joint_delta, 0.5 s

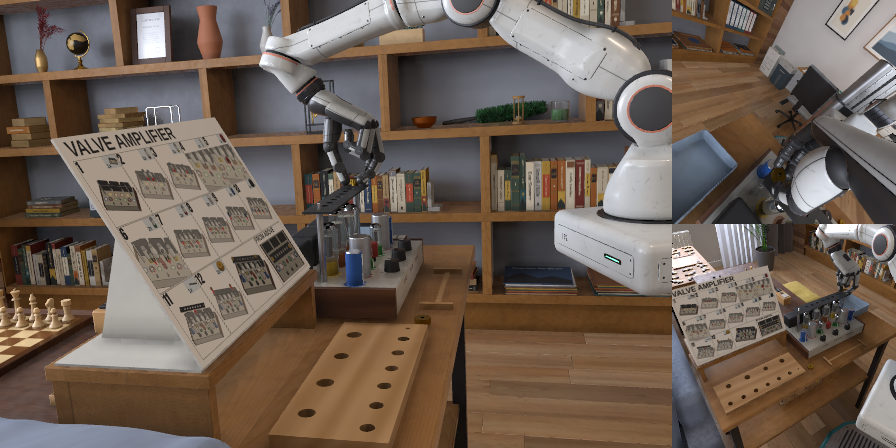R joints 34 49 57 -69 136 100, 505 -400 991, 0 0 -100, -100 10 0, 15, tips 19 47 176, 34 87 178, 8 81 177, -14 61 79, -31 59 72. Torso joints 533. Base. Camera 700 1028 1178, -10 -98 -20, -99 12 -6

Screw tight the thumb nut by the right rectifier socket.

R502501499497501499511t501493500i500507500m500509500r500499502l501499503 B500500500
